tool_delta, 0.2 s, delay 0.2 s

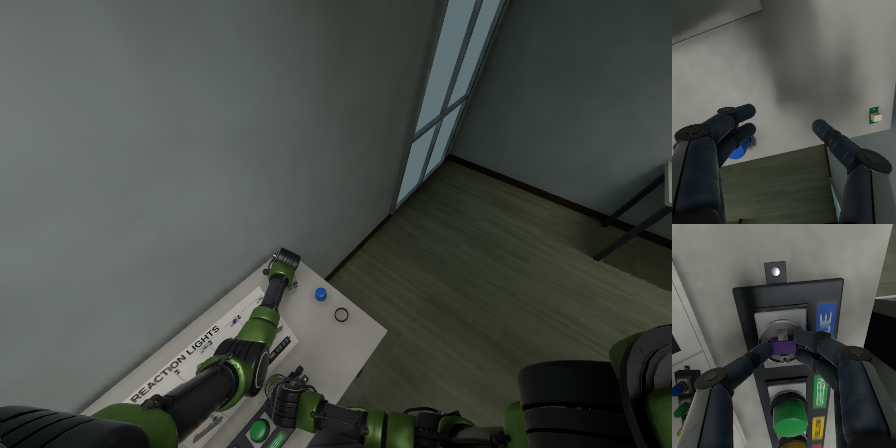R -158 974 105, 4 100 -3, 76 -5 -65, 23, tips 0 -20 144, 12 19 146, -12 19 146. L -196 924 509, 0 100 0, -46 0 89, 62, tips 0 40 145, 12 -39 147, -12 -39 147. Base. Camera 1024, 0 75 66, 100 0 0

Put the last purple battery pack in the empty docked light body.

R500501499500500500507t500497500i500503500m500503500 L500500500t500500500i500500500m500500500 B500500500
